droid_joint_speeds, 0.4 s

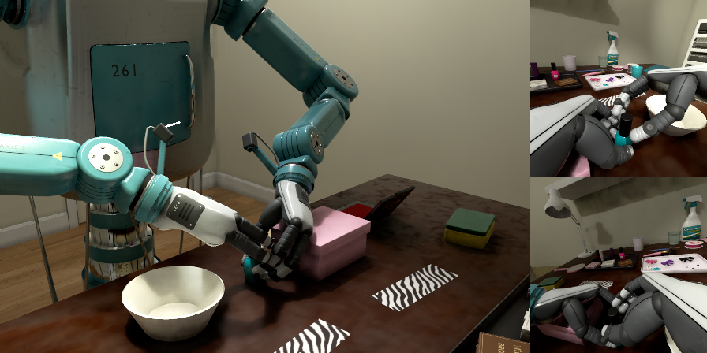R joints 54 49 -81 115 6 -30 120, 470 -49 66, 3 79 -62, 100 -5 -2, 33, tips 15 23 125, 22 71 125, 4 71 125. L joints 54 30 -79 99 28 -29 84, 471 -42 28, -15 -69 -70, -98 21 0, 22, tips 15 -28 124, 22 -65 126, 5 -66 125. Torso joints 255. Camera 932 -492 367, -67 68 -31, 71 70 1

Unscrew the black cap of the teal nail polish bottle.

[0.40, -0.28, -0.20, 0.19, 0.40, -1.11, -0.28, 0.63, 0.000, 0.000, 0.000, 0.000, 0.000, 0.000, 0.000, 0.000, 0.000, 0.00, 0.00, 0.00, 0.00, 0.00, 0.00, 0.00, 0.92, 0.000, 0.002, 0.002, 0.000, 0.000, 0.000, 0.000, 0.000, 0.000, 0.000]
